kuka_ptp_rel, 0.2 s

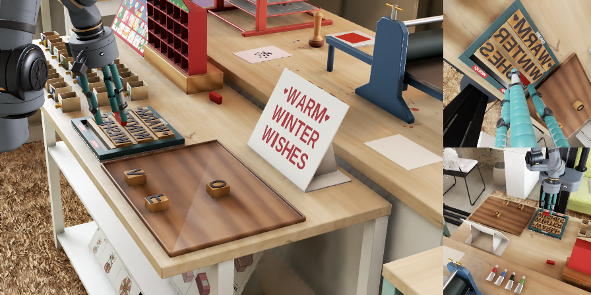R joints 67 -113 18 130 -26 28 -36, 371 53 79, 19 0 -98, 98 2 19, 51. Torso joints 731. Base. Camera -115 -1456 766, 41 80 -44, 89 -45 1

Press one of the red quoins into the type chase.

PTP_REL {A1 3.06, A2 -5.37, A3 -2.63, A4 4.98, A5 -0.95, A6 -1.99, A7 4.77}
GRIP(42.4)
